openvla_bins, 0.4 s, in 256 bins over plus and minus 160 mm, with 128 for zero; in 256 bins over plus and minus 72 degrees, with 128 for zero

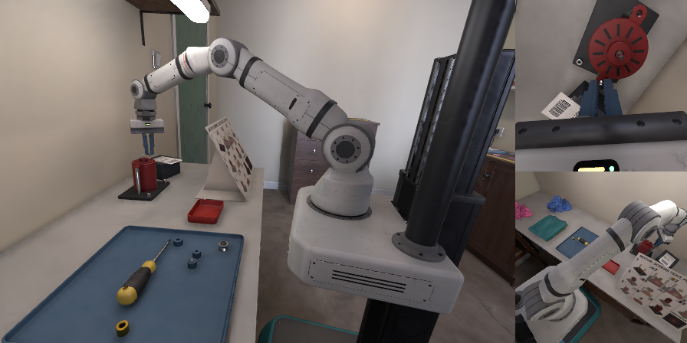R -416 -78 920, -5 95 31, -87 11 -48, 8. Base. Camera 1164, 6 -95 -31

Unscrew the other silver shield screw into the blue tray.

132 107 117 128 128 128 14 128 128 128
